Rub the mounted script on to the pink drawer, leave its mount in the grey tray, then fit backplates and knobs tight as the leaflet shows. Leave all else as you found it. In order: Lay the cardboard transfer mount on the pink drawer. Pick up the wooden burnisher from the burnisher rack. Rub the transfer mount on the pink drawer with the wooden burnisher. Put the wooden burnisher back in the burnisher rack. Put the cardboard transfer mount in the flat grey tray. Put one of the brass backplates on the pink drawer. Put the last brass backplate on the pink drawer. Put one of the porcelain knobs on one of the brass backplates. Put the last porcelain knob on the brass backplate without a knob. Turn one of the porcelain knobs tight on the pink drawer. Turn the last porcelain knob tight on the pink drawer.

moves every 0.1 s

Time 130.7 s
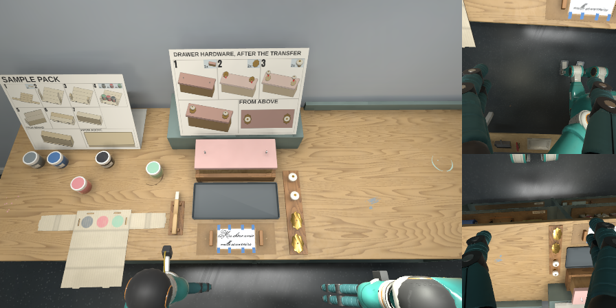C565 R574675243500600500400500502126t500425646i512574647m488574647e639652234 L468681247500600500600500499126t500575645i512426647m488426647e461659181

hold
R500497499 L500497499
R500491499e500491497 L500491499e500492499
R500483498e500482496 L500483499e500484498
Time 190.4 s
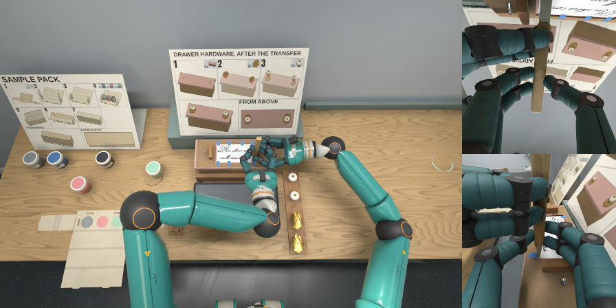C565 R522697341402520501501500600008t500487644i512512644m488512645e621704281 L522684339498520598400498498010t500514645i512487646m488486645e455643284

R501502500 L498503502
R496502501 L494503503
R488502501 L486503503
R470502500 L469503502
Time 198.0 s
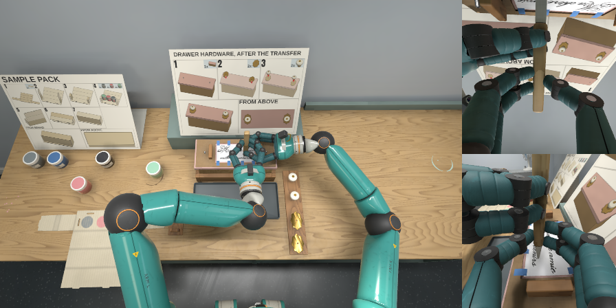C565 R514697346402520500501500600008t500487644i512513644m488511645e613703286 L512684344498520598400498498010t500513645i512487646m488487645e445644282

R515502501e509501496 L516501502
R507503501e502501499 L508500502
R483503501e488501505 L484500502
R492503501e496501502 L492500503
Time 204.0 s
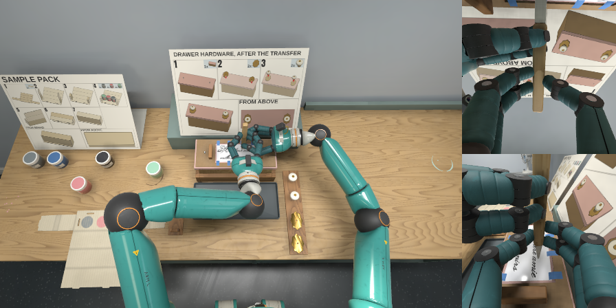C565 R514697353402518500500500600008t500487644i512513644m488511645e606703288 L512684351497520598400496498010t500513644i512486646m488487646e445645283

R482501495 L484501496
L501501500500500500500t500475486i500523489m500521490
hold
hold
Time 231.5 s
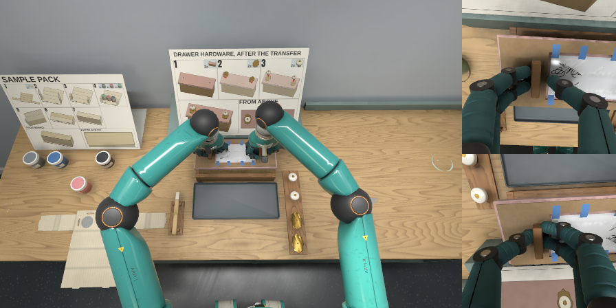C565 R526704345500600500400500500006t500487644i512510644m488510644e575663291 L485703348500599514600500500019t500518646i512482647m488482647e435657285

Lt500495500i500505500m500506500
L498500500t500495500i500505500m500499499
hold
Lt500497499i500502499m500504499
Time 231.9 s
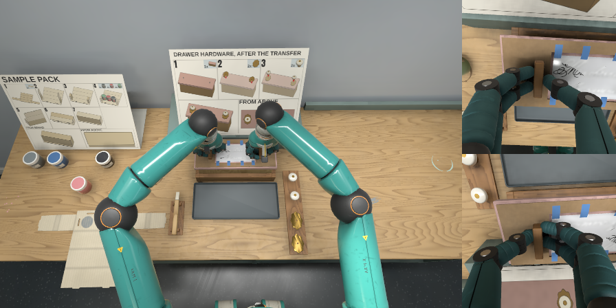C565 R526704345500600500400500500006t500487644i512510644m488510644e575663291 L485703348500599514600500500011t500513646i512486647m488485646e435657285

Lt500489494i500508496m500512496
Lt500480489i500515493m500518493
Lt500478487i500518492m500518492
Lt500478487i500518492m500519492
Lt500476486i500519491m500520491
R500497500 L500496500
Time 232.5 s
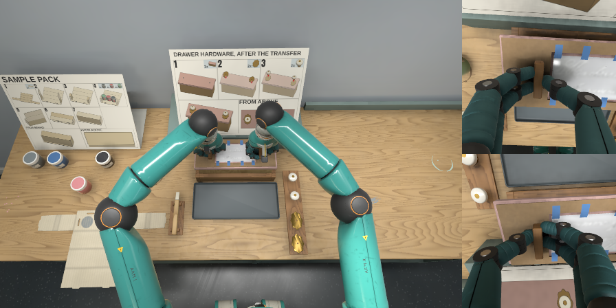C565 R526704346500600500400500500006t500487644i512510644m488510644e575663291 L485703348500599514600501500006t500511644i512488646m488488646e435657285

R500493500 L499492500
R499488500 L499488500
R499485498 L499485499
R499482491 L500482492
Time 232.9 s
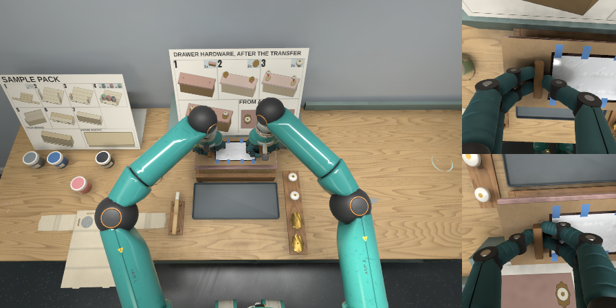C565 R526701345499600500400499500006t500487644i512510644m488510644e573661290 L485699348499599514600501500006t500511644i512488646m488488646e436655285

R500482482 L501482482e492487490
R500487467 L503488468
R499494454e536489495 L503494455
R500499448e537485492 L502498448m500521490
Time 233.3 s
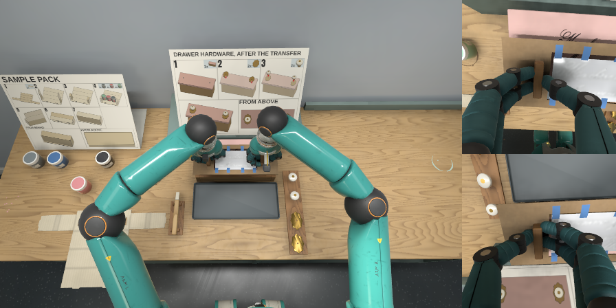C565 R526694332500600501400500501006t500487644i512510644m488509644e584657289 L485693335499599514600501500006t500511644i512488646m488488646e428650279

R500503447e531490493 L502503447
R500516455e524501497 L502516455
R500530466 L501530466
R499541481499500500500 L502541481
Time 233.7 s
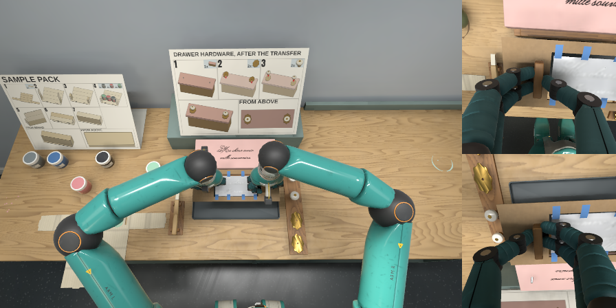C565 R526701313500600501400500500006t500487644i512510644m488510644e595656287 L485700316499599515600501500006t500511644i512488646m488488646e419650273

R498543493 L502543493
R499541499 L502541499
R500535501 L502535500
R500528501e502511503 L501527500e499508503
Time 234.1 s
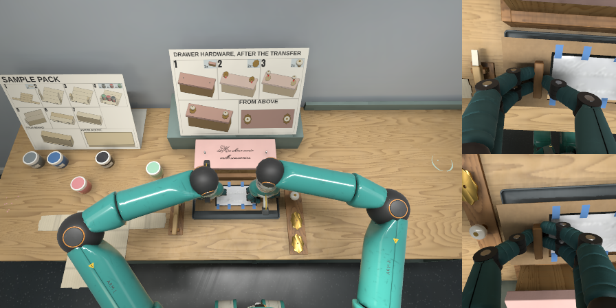C565 R526718311500600500400500500006t500487644i512510644m488509644e598665289 L485717314499599514600501500006t500511644i512488646m488488646e417657275

R499521501 L500520500
R499512501 L500512500
hold
L501500501
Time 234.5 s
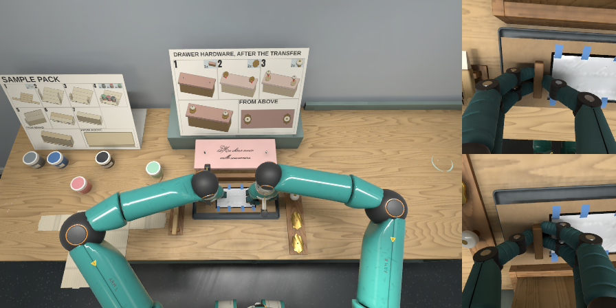C565 R526723312500600500400500500006t500487644i512510644m488509644e598667290 L485722314499599514600501500006t500511644i512488646m488488646e416659276

hold
R500502500 L501501500
R500510500 L500509500
R500518500 L500517500
R500521500 L500520501
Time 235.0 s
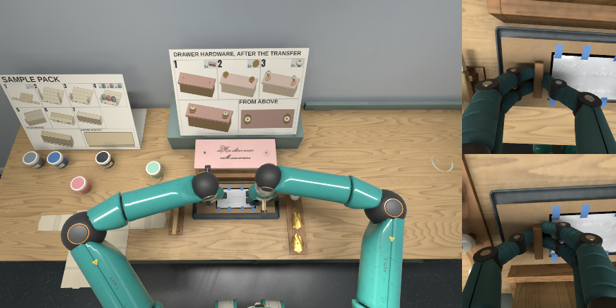C565 R526727312500600500400500500006t500487644i512510644m488510644e598669290 L485726314499599514600501500006t500511644i512488646m488488646e416660277

R501520500 L500519501
R500516500 L500516500500501500500m500522489
R500512500t500517492i500488495m500487494 L500512500t500482491i500514494m500517493
Rt500506497i500496498m500495498 Lt500494497i500505498m500506498
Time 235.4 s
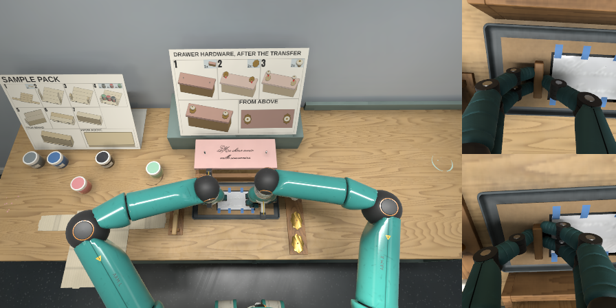C565 R526735312500600500400500500006t500487644i512510644m488510644e598673291 L485733314499599514600501499006t500511644i512488646m488488646e417664278

R500500500t500499500i500501500m500501500 Lt500501500i500499500m500499500
R500496500t500498500i500502500m500502500 L500497500t500502500i500498500m500498500
R500492500t500497500i500503500m500503500 L500493500t500503500i500497500m500497500
R500482500t500497500i500504500m500504500 L499482499t500503500i500496500m500496500
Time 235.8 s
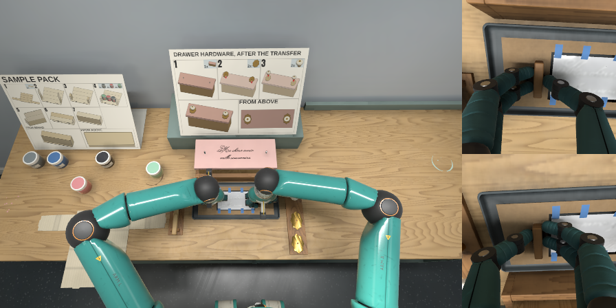C565 R526734312500600500400500500011t500484644i512512644m488512645e598672291 L485733314500599514600501499011t500513645i512486646m488486646e416663278

R501471499t500492500i500509501m500509501e500482496 L499471497t500510500i500491500m500491500e499485493
R501459492t500493501i500509502m500510502 L500461491t500509501
R501452483i500508502 L501454483t500508501i500494501
R500450475m500505501 L501452475
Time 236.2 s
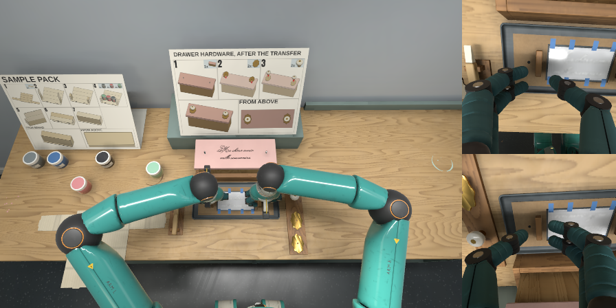C565 R526719309500600500400500500026t500477645i512520646m488520646e599663288 L485719312500599514600500499027t500522645i512478646m488478646e415656274

R500452468t500495501i500506501m500506501e502472490 L501454469t500505500i500496500m500496500
R505453464t500489500i500512500m500512500e506471487 L505455465499500500500t500511500i500490500m500489500
R514455465t500490500e512474485 L512458464498499500500i500490500
R530464475t500493500e526484483 L526465468497500500500
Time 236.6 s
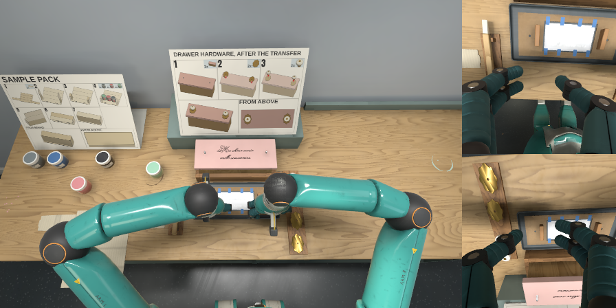C565 R529696293500600501400500500046t500468645i512531646m488531647e602652283 L487697296500599514600500499046t500532645i512469647m488469646e415647268

R544473487i500503500m500503500e538492480 L540472473497500500500e533475509
R554486500e545502480 L550485480497500500500e543478514
R558495508e547509478 L555493484497500500500e550482517
R558500512e544512476 L555499488496500500500e552488517
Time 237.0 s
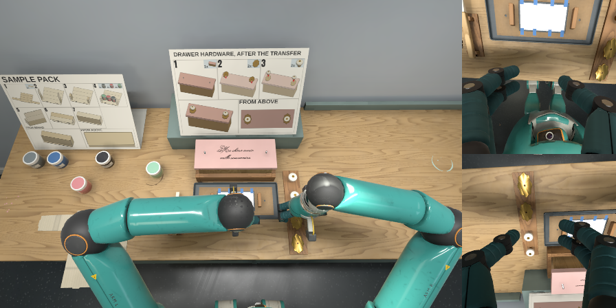C565 R551689291499600500400499500052t500465645i512534646m488534646e621651274 L507688286500600510600500499052t500535645i512466647m488466646e433638274

R558499512e541511473 L555501490497500500500
R558500512e537511472 L556500491497500500500
R557503512e533512471 L557499491e556501511
R556507512e530512471 L557501491498500499500e556509511
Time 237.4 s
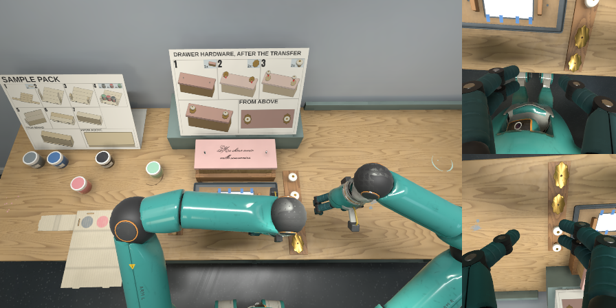C565 R576689296499600500400499500052t500465645i512534646m488534646e637656261 L531688281499600505600501499052t500535645i512466647m488466646e457635278

R554512511e527513471 L556507491497500499500
R544523509e522513475 L549519493497500499500
R532534507e517512479 L540532495
R517539505 L527542497499500499500
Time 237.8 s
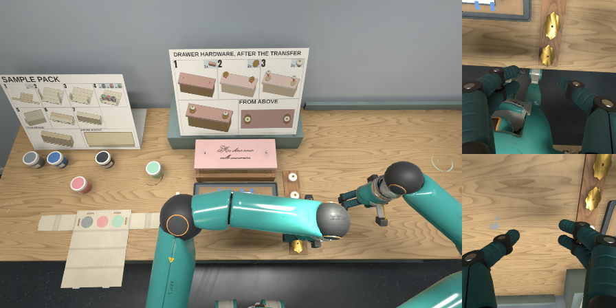C565 R595699300499600500400499500052t500465645i512534646m488534646e647662250 L553696277499600501600501499052t500535645i512466647m488466646e478641280

R506538502 L514547498
R500532501 L504544499499500499500
R499525499 L500539500
R500514499 L500532500
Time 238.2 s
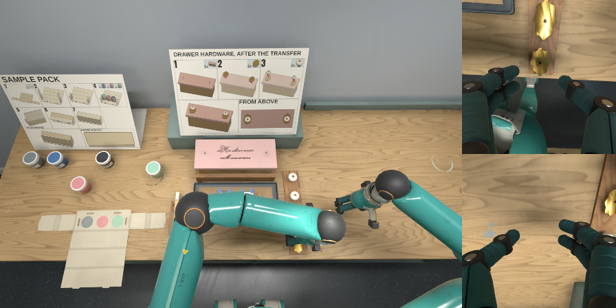C565 R597713300500600500400500500052t500465645i512534646m488534646e649665248 L557715277500600500600500499052t500535645i512466647m488466646e482650284

L500526501
R500500500 L500513501
hold
L500500500
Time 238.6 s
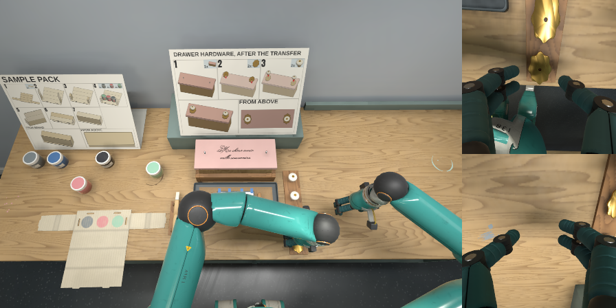C565 R597714300500600500400500500052t500465645i512534646m488534646e649666247 L557722277500600500600500499052t500535645i512466647m488466646e483653286

L500500500
L500502500
L500511500500498500500
L499521500500497500500
L499524500
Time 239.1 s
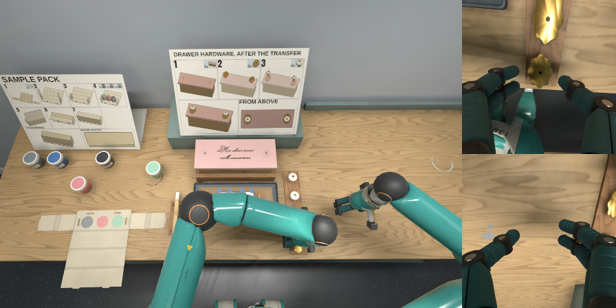C565 R597714300500600500400500500052t500465645i512534646m488534646e649666247 L556727277500600500600500501052t500535645i512466647m488466646e483655287

L500522500t500496500i500504500m500504500e503507502
L500514500t500495500i500505500m500505500
L500506500t500495500i500505500
Lt500495500i500505500m500505500
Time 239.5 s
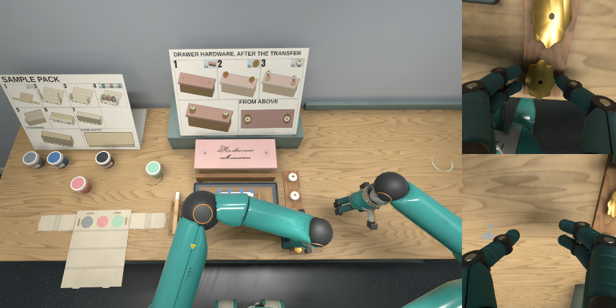C565 R597714300500600500400500500052t500465645i512534646m488534646e649666247 L556733277500600500600500502044t500531645i512470647m488470646e484657287

Lt500495500i500505500m500504500
Lt500495500i500505500m500504500
Lt500495500i500505500m500504500
Lt500501500i500505500m500499500
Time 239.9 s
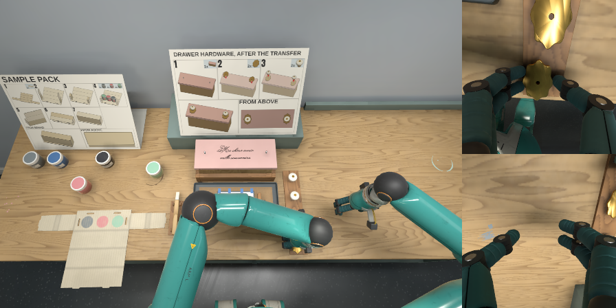C565 R597714300500600500400500500052t500465645i512534646m488534646e649666247 L556733277500600500600500502036t500527646i512475647m488473647e484657287

Lt500497499i500502499m500502500
Lt500493498i500504499m500505499
Lt500488497i500505498m500508498
L500498500i500506498
